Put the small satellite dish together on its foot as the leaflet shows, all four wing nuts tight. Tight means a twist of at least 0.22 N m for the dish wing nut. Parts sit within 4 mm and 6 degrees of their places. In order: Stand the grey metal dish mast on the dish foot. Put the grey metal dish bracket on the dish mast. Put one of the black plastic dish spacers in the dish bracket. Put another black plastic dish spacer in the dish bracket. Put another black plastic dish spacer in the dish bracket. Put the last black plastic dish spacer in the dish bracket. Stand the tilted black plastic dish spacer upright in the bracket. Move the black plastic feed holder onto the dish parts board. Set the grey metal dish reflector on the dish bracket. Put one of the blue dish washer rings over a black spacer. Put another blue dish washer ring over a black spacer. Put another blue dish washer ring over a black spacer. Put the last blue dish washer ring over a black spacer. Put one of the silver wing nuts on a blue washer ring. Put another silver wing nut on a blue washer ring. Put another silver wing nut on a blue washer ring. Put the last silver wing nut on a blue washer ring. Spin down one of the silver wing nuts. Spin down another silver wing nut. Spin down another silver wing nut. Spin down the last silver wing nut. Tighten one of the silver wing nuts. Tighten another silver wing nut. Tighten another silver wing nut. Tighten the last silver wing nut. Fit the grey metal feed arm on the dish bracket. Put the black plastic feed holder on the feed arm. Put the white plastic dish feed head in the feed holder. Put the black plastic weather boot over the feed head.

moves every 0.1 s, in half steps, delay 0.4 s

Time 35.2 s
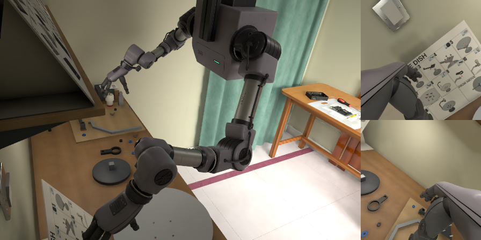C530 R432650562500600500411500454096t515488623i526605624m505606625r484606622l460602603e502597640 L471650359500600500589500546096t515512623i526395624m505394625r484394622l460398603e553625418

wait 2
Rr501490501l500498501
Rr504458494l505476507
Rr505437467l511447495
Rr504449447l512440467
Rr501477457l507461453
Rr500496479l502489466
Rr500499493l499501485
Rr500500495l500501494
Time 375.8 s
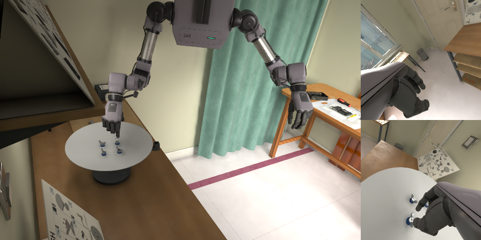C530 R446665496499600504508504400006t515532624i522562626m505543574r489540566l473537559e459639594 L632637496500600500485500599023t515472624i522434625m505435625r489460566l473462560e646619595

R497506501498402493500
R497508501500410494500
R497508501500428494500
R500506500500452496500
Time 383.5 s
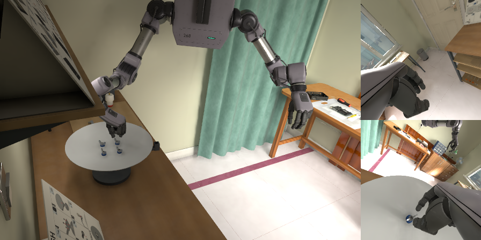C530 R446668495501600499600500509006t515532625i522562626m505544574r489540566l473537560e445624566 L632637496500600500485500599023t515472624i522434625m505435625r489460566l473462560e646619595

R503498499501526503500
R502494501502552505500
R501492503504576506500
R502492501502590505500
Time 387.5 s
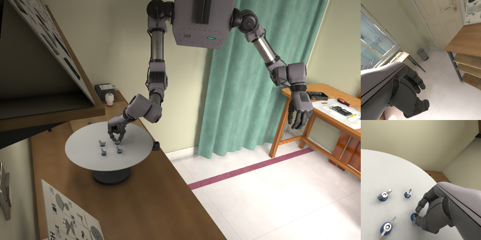C530 R446674497500600499413500550000t511537623i521558624m505543571r489540562l473538556e484631566 L632637496500600500485500599023t515472624i522434625m505435625r489460566l473462560e646619595

R502500505502502501500t506505499i500496498
R504500506502514501500i500495498m500501498r500501499l500501499
R504500506501524498500l500501499
R504500506501518498500
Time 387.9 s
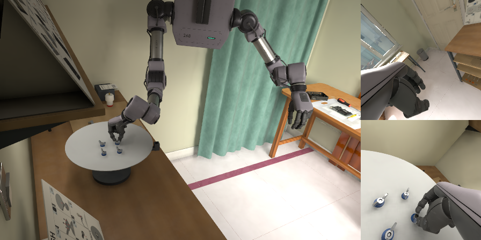C530 R445674497500600500419500559000t509537623i521557625m505543567r488541559l473538554e482628562 L632637496500600500485500599023t515472624i522434625m505435625r489460566l473462560e646619595

Rt506506498i499494498r500501499l500501499
Rm500500499
R501502503500500500500
Rr500500499l500500499
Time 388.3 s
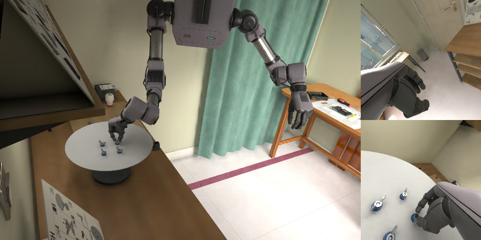C530 R445674497500600500426500567000t509537623i521557625m505544564r488542557l472539552e481627560 L632637496500600500485500599023t515472624i522434625m505435625r489460566l473462560e646619595

hold
hold
hold
R501500503501468498500m500501499
R499496502501436498500t507504500i500496499m500500501r500500502l500500501
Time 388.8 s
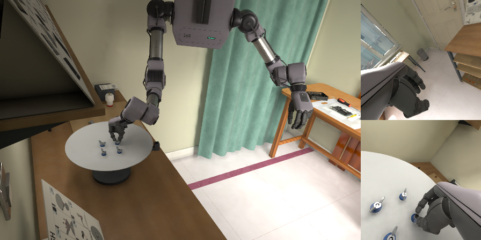C530 R445674497500600500426500568000t509537623i521557624m505544564r488543556l472540551e481627559 L632637496500600500485500599023t515472624i522434625m505435625r489460566l473462560e646619595

R499486504500432500500t505499501i500501500m500499506r500499505l500499504
R499472497500440500500t502492502i500505501m500500508r501496507l501498508
R491462479499450502500i501506501m500500506r500497507
R480460456496456505500t500494501m500500506r500499505
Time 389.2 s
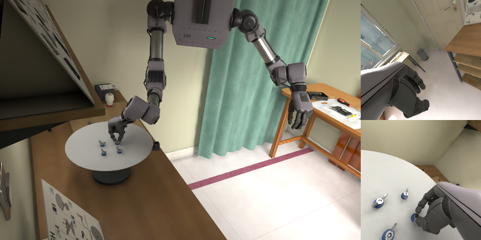C530 R445674497500600500417500555000t511539622i521556624m505545563r488543556l472540551e482628561 L632637496500600500485500599023t515472624i522434625m505435625r489460566l473462560e646619595

R468472430497452503500m500499504r500501503l500500502
R463490416500448500500
R467506428501456498500r500500501
R478516451501470496500
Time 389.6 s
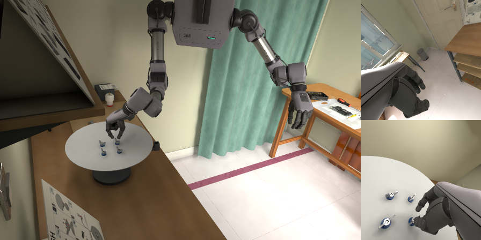C530 R444668494500600500401500516004t514533624i522561625m505544571r489539564l473538558e484633570 L633637496500600500485500599023t515472624i522434625m505435625r489460566l473462560e646619595

R489514477501484498500
R496506492
hold
hold
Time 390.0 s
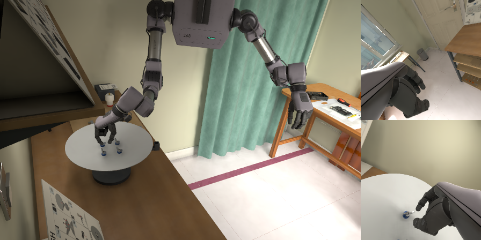C530 R436667478500600501402501481006t515531624i522562625m505543574r489540566l473538560e477629562 L632637496500600500485500599023t515472624i522434625m505435625r489460566l473462560e646619595

R500506500500504500500
R501512498500508500500
R503518497500510500500
R501520496500508500500
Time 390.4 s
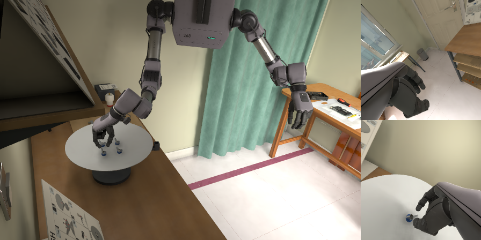C530 R436668477500600501402501479007t515531624i522562625m505543574r489540566l473538560e476629562 L632637496500600500485500599023t515472624i522434625m505435625r489460566l473462560e646619595

R501520498500508500500
R499518502500512500500t500502500i500499500
R501512503500530500500t500501500
R502506501500550500500t501505499i500495499m500500499r500500499l500500499
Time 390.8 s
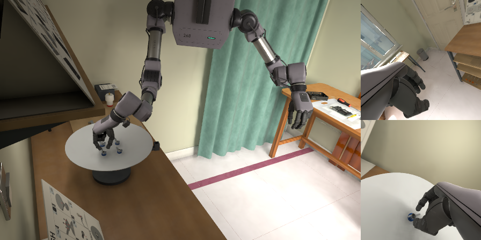C530 R436672477501600501401501485007t515531624i522562625m505543574r489540566l473538560e477628561 L632637496500600500485500599023t515472624i522434625m505435625r489460566l473462560e646619595

R503500497500562500500t500501500i500499500m500501500r500501500l500499500
R503498499500564500500m500500501r500500501
R502498501500562500500t501503499i500496499m500500499r500500499l500500499
R502500501502558501500t501508498i500492498m500500497r500500497l500500497
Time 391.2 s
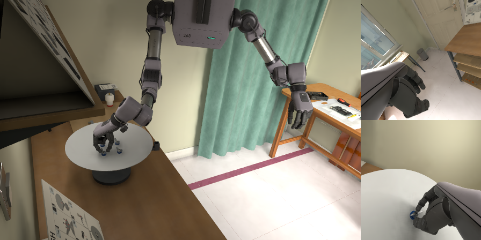C530 R436675477501600501400501501005t515532624i522561625m505543574r489540566l473538560e477626558 L632637496500600500485500599023t515472624i522434625m505435625r489460566l473462560e646619595

R501500503502538501500t501505498i500494498m500500497
Rt500502500i500497499m500500497r500500497l500500497
Ri500497499m500500497r500500497
Rt501502500m500500497
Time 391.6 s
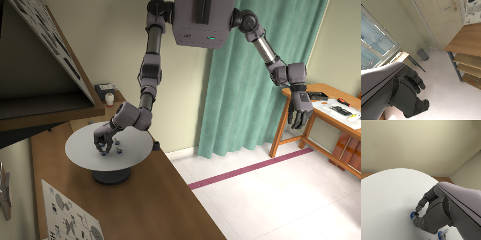C530 R437674477501600500411501546002t515535624i522560625m505544574r489540565l473538559e476616546 L632637496500600500485500599023t515472624i522434625m505435625r489460566l473462560e646619595

R502500501500498500500i500496499r500501498l500501499
R500500500500486500500t501501499i500498499m500500501r500500501l500501500
R500498500500472500500t500497500i500501500m500500504r500500504l500500503
R499486502500460500500t500495501i500503501m500500505r500499505l500499505
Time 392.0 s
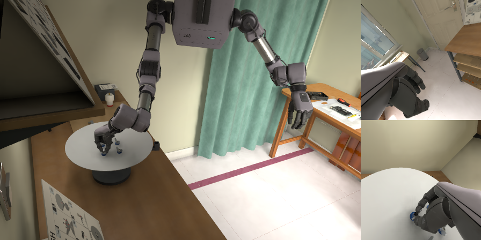C530 R437674477500600500417500555000t515537624i521559625m505544569r489540561l473538555e476609540 L632637496500600500485500599023t515472624i522434625m505435625r489460566l473462560e646619595

R497476501500450500500t500495501m500500504r500500504
R492472504500446500500i500502500r500500502
R487474506501442498500
R482478508500428496500
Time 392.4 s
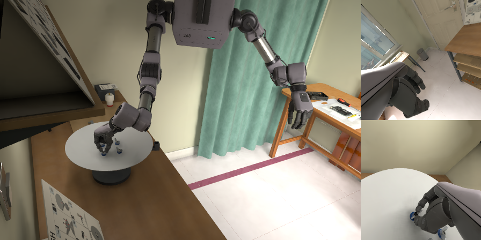C530 R436674477500600500410500543001t515536623i522559625m505544571r489540563l473538557e476613544 L632637496500600500485500599023t515472624i522434625m505435625r489460566l473462560e646619595

R477482511500410496500
R475490514499404497500
R474494514498402499500
R472498511498402499500
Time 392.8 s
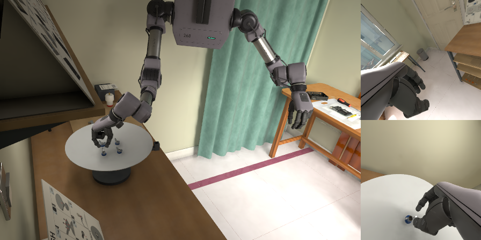C530 R434667478502600501400502493006t515532624i522562625m505544574r489540566l473537560e475627559 L632637496500600500485500599023t515472624i522434625m505435625r489460566l473462560e646619595

R472500511498398499500
R472502511499402497500
R474502514501402498500
R474502514501402498500
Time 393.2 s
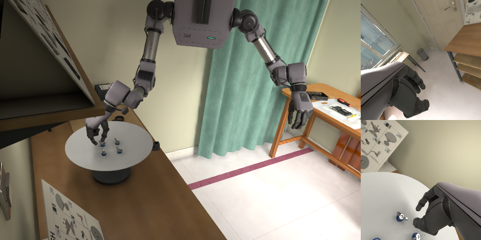C530 R430666480502600502424503435006t515532624i522562625m505544574r489540566l473537560e467633571 L633637496500600500485500599023t515472624i522434625m505435625r489460566l473462560e646619595

R473504515501402496500
R470506517501400496500
R470506518502400494500
R469504520500400494500
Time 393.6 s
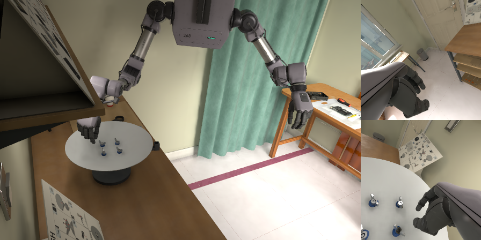C530 R424666483499600504488503401006t515532624i522562625m505544574r489540566l473537560e447633582 L632637496500600500485500599023t515472624i522434625m505435625r489460566l473462560e646619595

R469502520500402494500
R471502521500406496500
R475500521498412495500
R482502519500432496500
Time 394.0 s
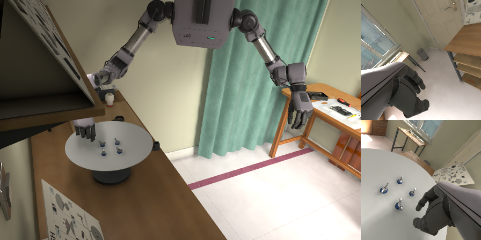C530 R418668487498600504559505419006t515532624i522562625m505544574r489540566l473537560e430623581 L632637496500600500485500599023t515472624i522434625m505435625r489460566l473462560e646619595

R490502515501452496500
R497500507501476496500
hold
hold
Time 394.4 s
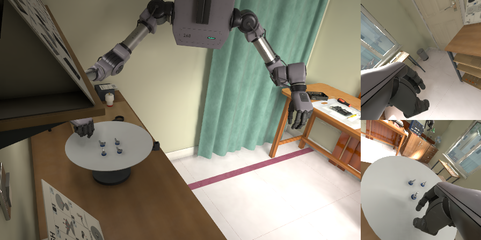C530 R412668491499600500596501473006t515532624i522562625m505544574r489540566l473537560e428613565 L632637496500600500485500599023t515472624i522434625m505435625r489460566l473462560e646619595

R499500502502500501500
B500501501
B501505511
B504512528
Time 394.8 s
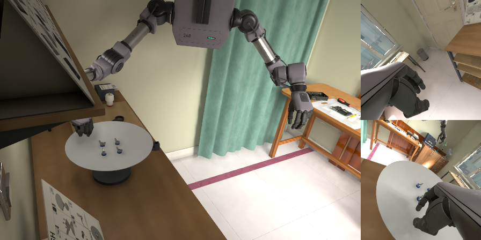C530 R411668493501600500599499489006t515532624i522562625m505544574r489540566l473537560e429607558 L632637496500600500485500599023t515472624i522434625m505435625r489460566l473462560e646619595

B505519542
B505520545
B504516535
B502507516
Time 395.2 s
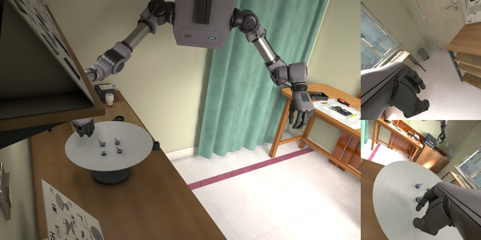C530 R415668490500600500600500491006t515532624i522562625m505544574r489540566l473537560e431607557 L636637498500600500483500599023t515472624i522434625m505435625r489460566l473462560e647619596

R494498500
hold
hold
hold
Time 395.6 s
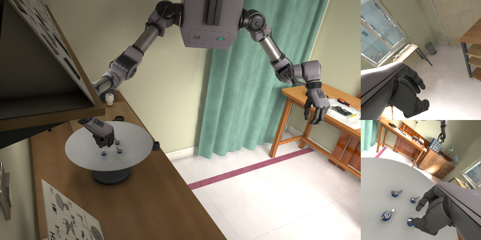C530 R439669475500600500600500503006t515532624i522562625m505544574r489540566l473537560e446607542 L657637508500600500472500596023t515472624i522434625m505435625r489460566l473462560e657619607

hold
hold
R496506499500506500500
R493512497500514500500
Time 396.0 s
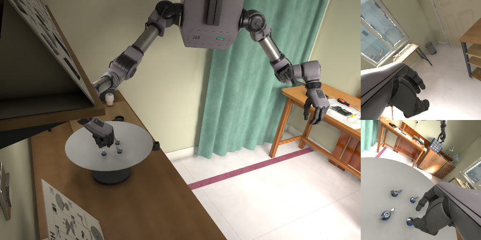C530 R437668476500600500600500502006t515532624i522562625m505544574r489540566l473537560e447607542 L656637508500600500472500596023t515472624i522434625m505435625r489460566l473462560e657619608

R493516497500516500500
R496518499500516500500
R500520500500516500500
R500520500500522500500t500502500i500499500
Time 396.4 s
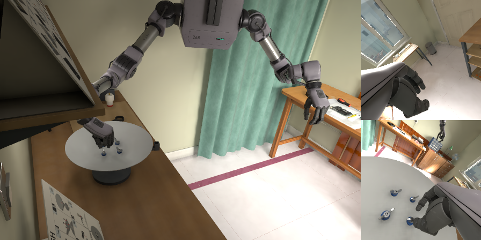C530 R437669475500600500600500499006t515532624i522562625m505544574r489540566l473537560e447607542 L656637508500600500472500596023t515472624i522434625m505435625r489460566l473462560e657619608

R496514499499546502500t500501500i500499500
R496504499499572502500t501505499i500496499m500500499r500500499l500500499
R497500503500586500500t500501500i500499500m500500501r500499500l500501500
R499500502498586499500
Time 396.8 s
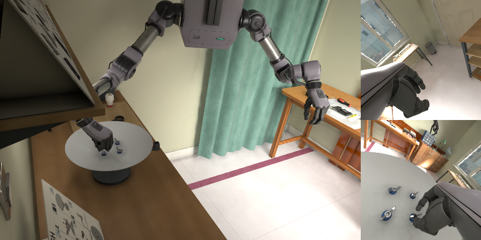C530 R436673475500600501599500486006t515532624i522562625m505544574r489540566l473537560e446609544 L656637508500600500472500596023t515472624i522434625m505435625r489460566l473462560e657619608

R500500500498586499500t500503499i500497499m500500499l500500499
R497498501498586499500t501508498i499492498m500500497r500500497l500500497
R497498501498588499500
R497498501497590501500m500500497r500500497l500500498
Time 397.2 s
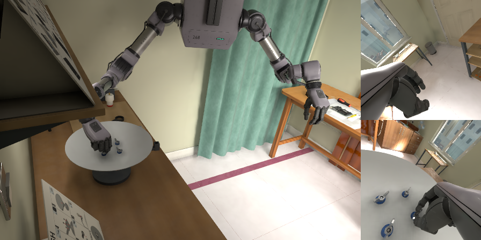C530 R435674475499600502578502438003t515534624i522560625m505544574r489540566l473538559e439617561 L656637508500600500472500596023t515472624i522434625m505435625r489460566l473462560e657619608

R497498501497590501500t503504499i500495498m500500497r500500497l500500498
R497500501499588502500t503504499m500500497l500500498
R497500501499590502500t504503500i500497499m500500497r500501498
R496500500501590503500t504504499i500496499l500501499
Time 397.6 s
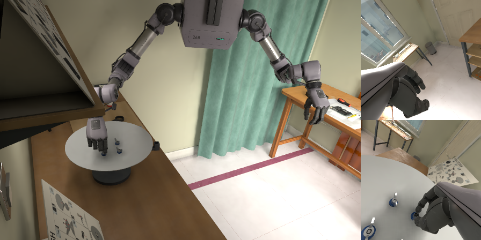C530 R435674475501600501517501401000t512536624i521559625m505544571r489540563l473538557e440626579 L656637508500600500472500596023t515472624i522434625m505435625r489460566l473462560e657619608

R495500502501588503500t505505499i500495499m500500498r500501499l500501499
R497500503501584503500t505506498i499494498r500501499l500501499
R497500503501564503500t506507499m500501498r500501498l500501498
R496500505501544503500t507506499i500494498m500501498
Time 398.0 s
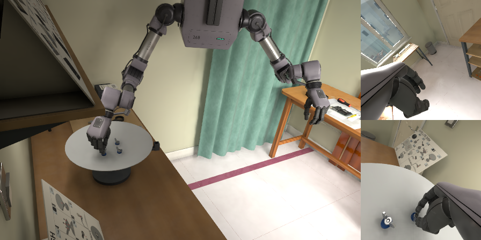C530 R435674476501600500461501408001t510535624i521559625m505544568r489540560l473538555e450632580 L656637508500600500472500596023t515472624i522434625m505435625r489460566l473462560e657619608

R495500507501534503500r500501498
R497500501500490500500m500500499l500500499
hold
hold
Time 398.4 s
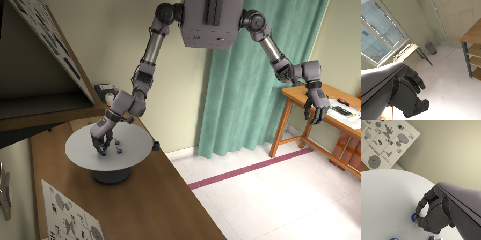C530 R436674475501600500420501440000t507538623i521557625m505544566r488541559l472539553e464635572 L656637508500600500472500596023t515472624i522434625m505435625r489460566l473462560e657619608

hold
hold
R498500499501468503500t507504499
R498496499501436503500t507501500i500498499m500499503r500499503l500499503
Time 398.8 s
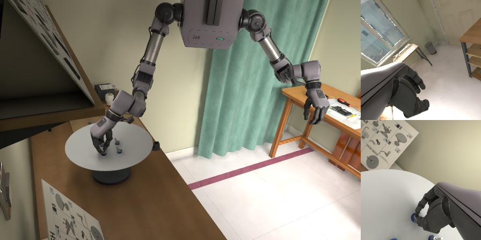C530 R436674476501600500421501439000t509538623i521557625m505545564r488542557l472540552e464635572 L656637508500600500472500596023t515472624i522434625m505435625r489460566l473462560e657619608

R498486499499432502500t505496501i500503500m500499507r500499505l500499505
R501474496498446499500t503494501i500505501m500499509r500499505
R501472496498466499500t502493501m500500506r500499506l500499505
R500480500t501496501m500500503
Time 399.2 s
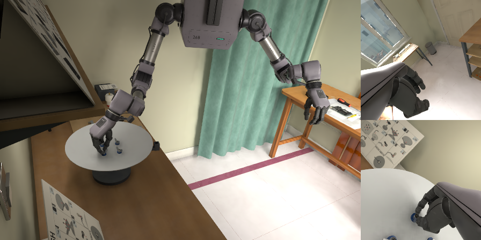C530 R435674476500600501432501427000t510538623i521556625m505545564r488542557l472539552e463635574 L656637508500600500472500596023t515472624i522434625m505435625r489460566l473462560e657619608

R502490501
Rm500500501
hold
Rt500501500
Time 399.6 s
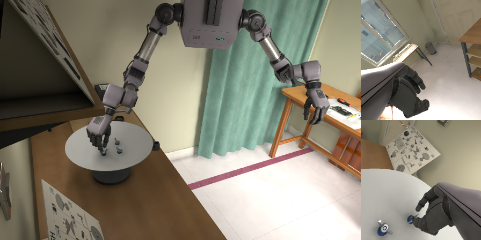C530 R435670475499600500459500409006t515532624i522561626m505543573r489540564l473538558e453633578 L656637508500600500472500596023t515472624i522434625m505435625r489460566l473462560e657619608

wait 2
Rt500499500i500502501
Rt500490501i501513502m500501511
Rt500474502i503528502m500515535
Rt500463500i503533500m500537547
Rt500466497i503530496m500557537
Ri502518496m500548516
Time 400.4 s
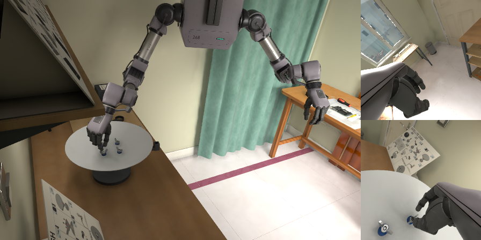C530 R435669475500600500459500409006t515532625i522562626m505543574r489540566l473538559e452632579 L656637508500600500472500596023t515472624i522434625m505435625r489460566l473462560e657619608

Rm500528502
Rm500511499
hold
hold
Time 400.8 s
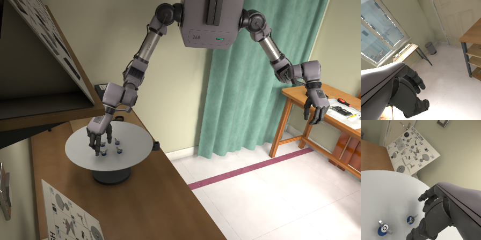C530 R435669475500600500459500409076t515497625i525597627m505577623r489540566l473538559e452632579 L656637508500600500472500596023t515472624i522434625m505435625r489460566l473462560e657619608

R528488523500494500500t500508501i500496501m500495500
R557478547497490501500t500511501i499493501m500491500
R579474568497486503500t500513501i499491501m500489500
R589474576496484500500t500511500i499493499m500489500
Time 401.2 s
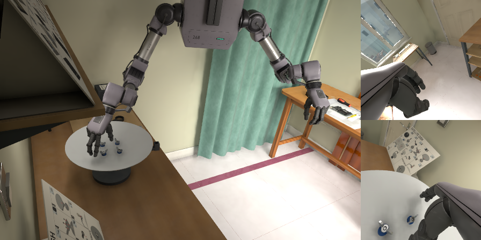C530 R435669475500600500459500409096t515488623i526606624m505606625r489540566l473538559e452632579 L656637508500600500472500596023t515472624i522434625m505435625r489460566l473462560e657619608

R594472580496484500500t500511500m500489500
R586474577497486501500t500511500i500495499m500489500
R569478560498488499500t500511500i499493500m500489500
R548484542499490497500t500511500i499490500m500489500
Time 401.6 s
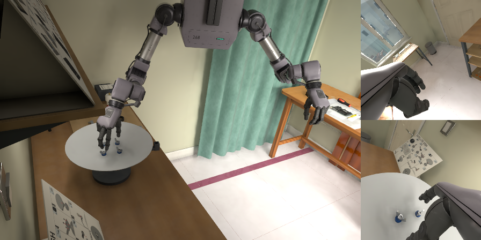C530 R446665484498600498465498406084t515498624i525597627m505598625r489540566l473538559e455635587 L656637508500600500472500596023t515472624i522434625m505435625r489460566l473462560e657619608

R526490522t500509500i499489500m500489500
Rt500502500i499489500m500495500
Rt500502500i499494500m500496500
Rt500502500i500495500m500498500
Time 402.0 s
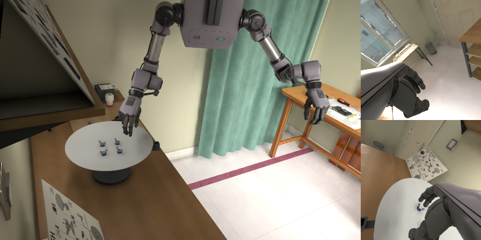C530 R464659499498600494475494403060t515512624i524589626m505584625r489540566l473538559e469640602 L656637508500600500472500596023t515472624i522434625m505435625r489460566l473462560e657619608

Rt500501500i500499500m500499500
Ri500498500m500499500
Rt500501500i500498500 B494496498
Rt500505499i500496499m500497499r500500499l500500499 B485490495
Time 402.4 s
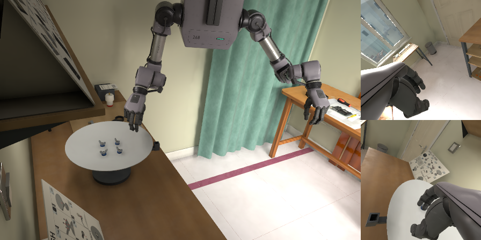C530 R467658502499600494477494403042t515518624i523576626m505575625r489540566l473538559e473641604 L656637508500600500472500596023t515472624i522434625m505435625r489460566l473462560e657619608

Rt500501500i500499500m500499500r500500501l500500501 B473483491
B463478487
Rr500500501l500500501 B455473484
Rm500501500 B450469483
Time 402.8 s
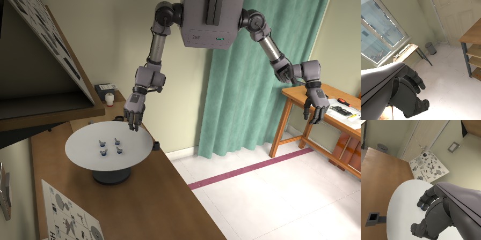C530 R466658503499600494477494403038t515520624i523573626m505573625r489540566l473538559e472641605 L655637508500600500472500596023t515472624i522434625m505435625r489460566l473462560e656619608

B447467482
B446467481
B448469481
B453471483
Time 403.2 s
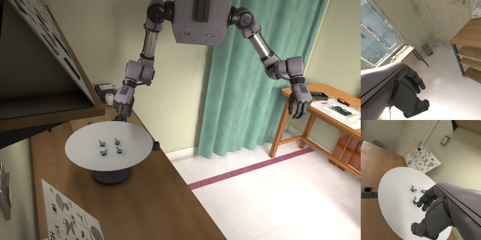C530 R450658523499600495473494404036t515521624i523573626m505572625r489540566l473538560e462641621 L639637520500600500476500597023t515472624i522434625m505435625r489460566l473462560e646619618

B459475486
R501500498 B467480488
B476486491
B488492496
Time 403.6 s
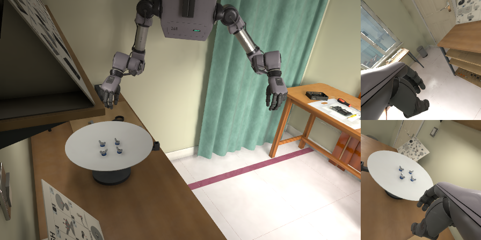C530 R429658550499600495468494406037t515521624i523573626m505573625r489540566l473538560e446641648 L617637537500600500482500598023t515472624i522434625m505435625r489460566l473462560e630619634

hold
hold
hold
hold
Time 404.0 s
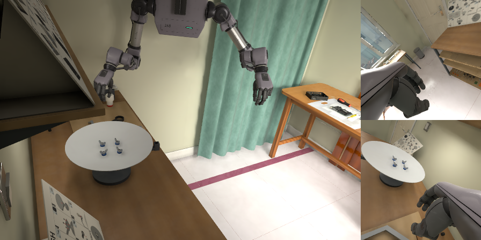C530 R418658566498600495465494407037t515521624i523573626m505573625r489540566l473538560e437641666 L605637547500600500485500599023t515472624i522434625m505435625r489460566l473462560e620619645

hold
hold
R503528499
R503558499
